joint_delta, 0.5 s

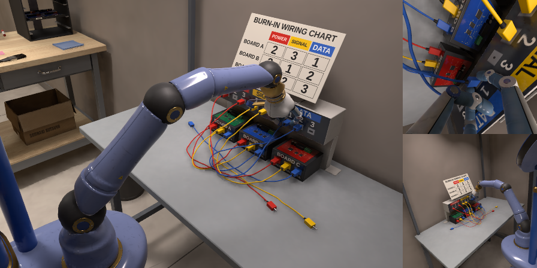R joints 24 34 20 63 -5 51 -8, 727 -121 1029, 56 1 -83, 83 -2 56, 33, tips 0 29 102, 21 11 146, -18 11 147. Torso joints 415. Base. Camera -133 -618 1569, 59 61 -53, 73 -68 3

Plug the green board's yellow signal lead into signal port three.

R507484502512505503497499t500500499i499501500m499500500 B500500500
